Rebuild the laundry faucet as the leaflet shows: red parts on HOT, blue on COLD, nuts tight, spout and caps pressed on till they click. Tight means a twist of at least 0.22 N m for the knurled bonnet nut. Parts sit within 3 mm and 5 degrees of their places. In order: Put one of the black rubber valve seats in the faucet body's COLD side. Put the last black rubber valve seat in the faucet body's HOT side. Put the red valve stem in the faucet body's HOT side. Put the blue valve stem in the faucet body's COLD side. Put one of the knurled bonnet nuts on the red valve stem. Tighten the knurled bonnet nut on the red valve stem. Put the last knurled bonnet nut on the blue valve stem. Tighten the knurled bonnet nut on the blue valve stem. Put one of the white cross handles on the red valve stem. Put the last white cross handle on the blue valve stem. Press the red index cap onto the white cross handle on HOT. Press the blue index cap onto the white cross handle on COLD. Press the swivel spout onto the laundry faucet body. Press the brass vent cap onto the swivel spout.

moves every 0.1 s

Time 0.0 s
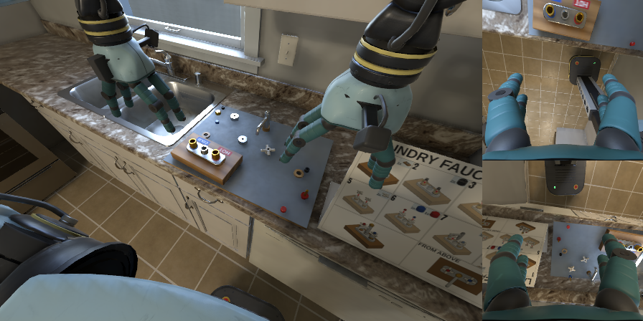C551 R534553302500600501407500537112t519434631i519566631m481566631r481434631e592499251 L453553333500600499593499464112t519566631i519434631m481434631r481566631e393511284 E521550

R501500498 L501499498
R502500498
R508501496500498501500e510508500
R519502494499495503500e523519499
R534505491499492505500e539533495
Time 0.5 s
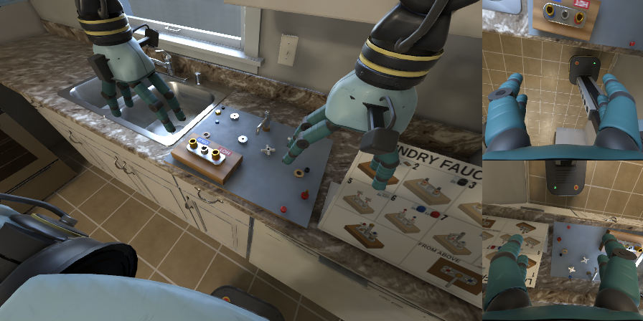C551 R536553301499600500406499535112t519434631i519566631m481566631r481434631e595501251 L453553333500600499593499464112t519566631i519434631m481434631r481566631e394511284 E521550

R551509488500491506500e552548488
R567516485501491506500e558561479
R580522480501494504500e558568466
R587528475502498501500e551570455
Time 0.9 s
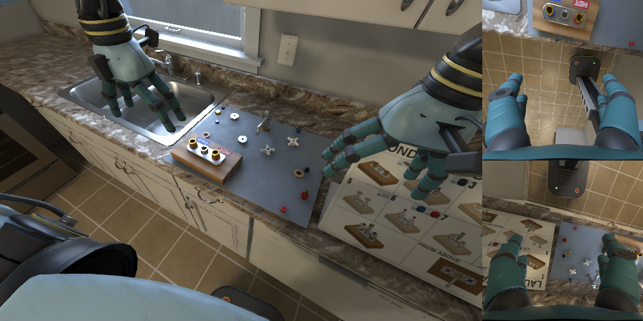C551 R553557297492600501404492526112t519434631i519566631m481566631r481434631e612518245 L453553333500600499593499464112t519566631i519434631m481434631r481566631e393511284 E521550

R587531469501501497500e541564446
R580531465500504494500e529554444
R567527466499505492500e518541450
R549520472498505492500e510527462 L499500499
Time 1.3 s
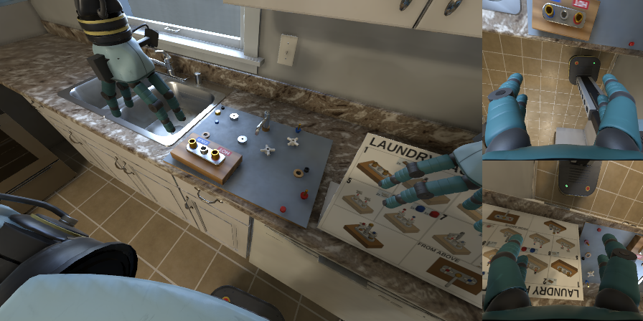C551 R578566288494600503404494528112t519434631i519566631m481566631r481434631e623536228 L453552333500600499593499464112t519566631i519434631m481434631r481566631e393511284 E521550

R530512481
hold
hold
hold
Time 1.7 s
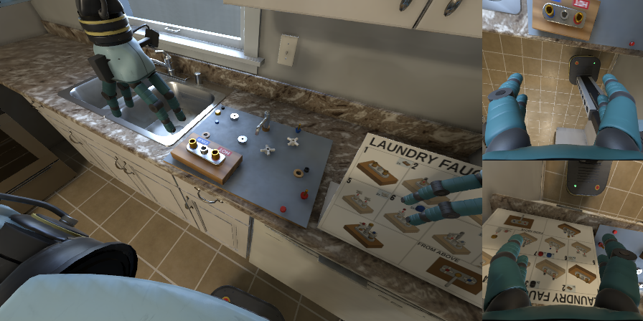C551 R586569284499600501405499530112t519434631i519566631m481566631r481434631e625540222 L453553333500600499593499464112t519566631i519434631m481434631r481566631e393511284 E521550

hold
hold
hold
hold
R499499498
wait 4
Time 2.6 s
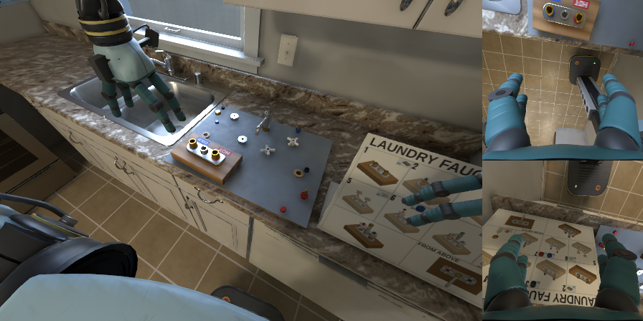C551 R586569284500600501405499530112t519434631i519566631m481566631r481434631e625540222 L453553333500600499593499464112t519566631i519434631m481434631r481566631e393511284 E521550

B502503501
B504509504
B507515507
B509521509
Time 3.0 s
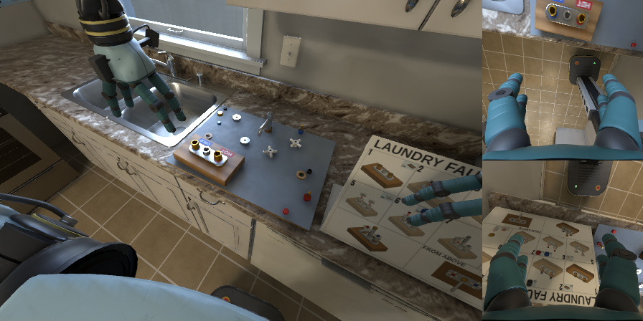C551 R586569284499600501405499530112t519434631i519566631m481566631r481434631e623540223 L453552333500600499593500464112t519566631i519434631m481434631r481566631e392511285 E521550

B512527511
B514532513
B517537516
R499499499 B519542518
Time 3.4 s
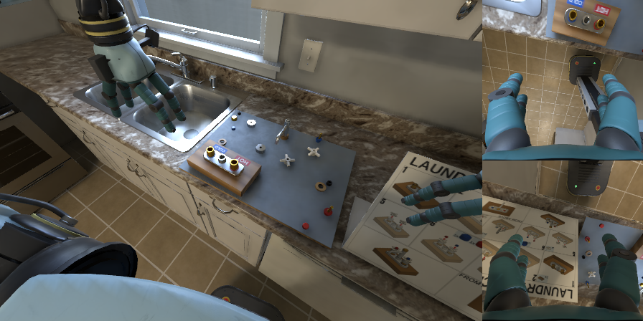C551 R586569284500600501405499530112t519434631i519566631m481566631r481434631e623540225 L453553333500600499593499465112t519566631i519434631m481434631r481566631e391511286 E521550

B521547520
B522551522
B524555524
B525559525
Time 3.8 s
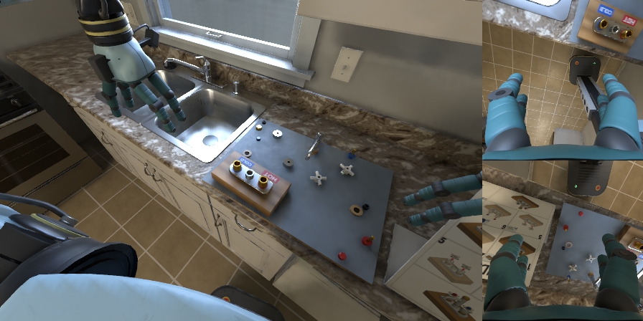C551 R586569284499600501405499530112t519434631i519566631m481566631r481434631e624540222 L453553333500600499593500464112t519566631i519434631m481434631r481566631e393511285 E521550

B527562526
B528564527
B528566528
B529567528
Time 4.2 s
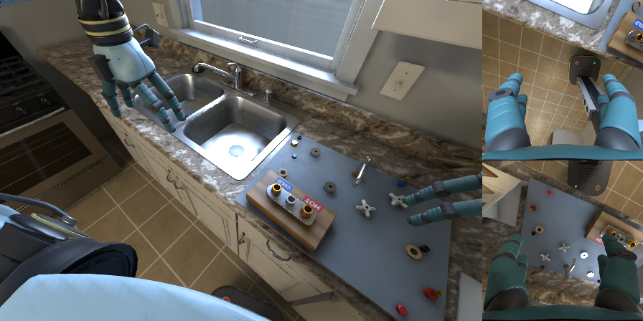C551 R586569284500600501405499530112t519434631i519566631m481566631r481434631e624540222 L453553333500600499593499464112t519566631i519434631m481434631r481566631e393511284 E521550

B529568528
B529568529
B529568529
B529567529
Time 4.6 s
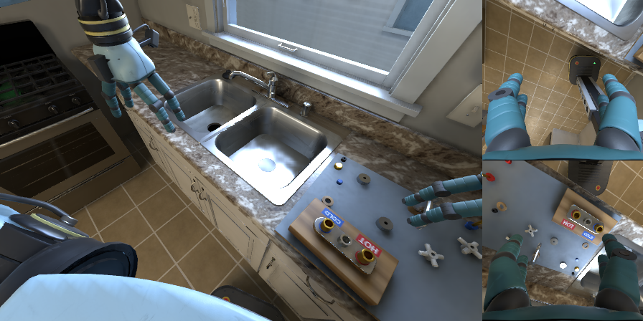C551 R586569284500600501405499530112t519434631i519566631m481566631r481434631e622540226 L453553333500600499593499464112t519566631i519434631m481434631r481566631e390511286 E521550

B529566528
B528564527
B527561526
B525559525
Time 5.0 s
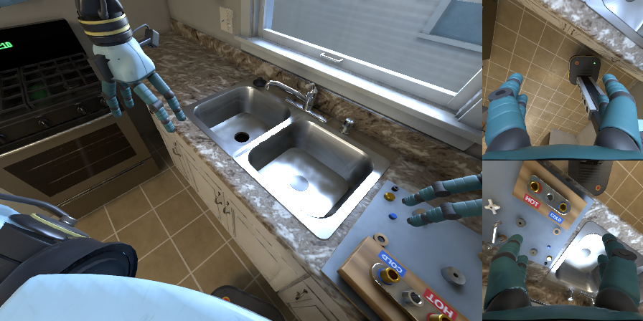C551 R586569283500600501405500530112t519434631i519566631m481566631r481434631e625540221 L453553333500600499593499464112t519566631i519434631m481434631r481566631e393511284 E521550

B524555523
B522551522
B521547520
B519543518
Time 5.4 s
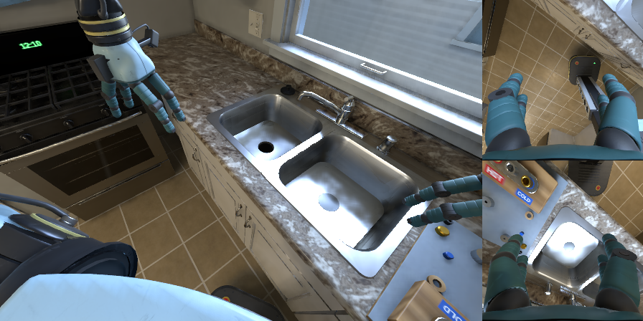C551 R586569283500600501405500530112t519434631i519566631m481566631r481434631e625540221 L453553333500600499593499464112t519566631i519434631m481434631r481566631e393511284 E521550

B517538516
B514532514
B512527511
B510521509
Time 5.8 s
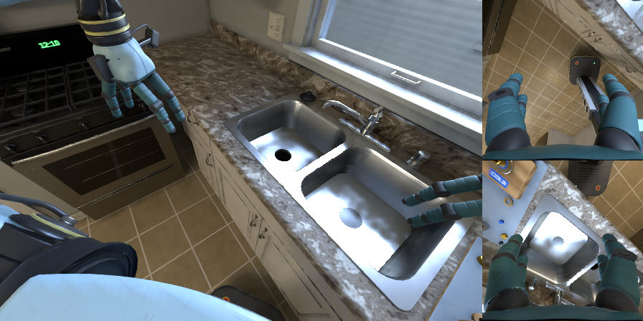C551 R586569283500600501405500530112t519434631i519566631m481566631r481434631e625540221 L453553333500600499593499464112t519566631i519434631m481434631r481566631e394511283 E521550

B507515507
B504509504
hold
hold
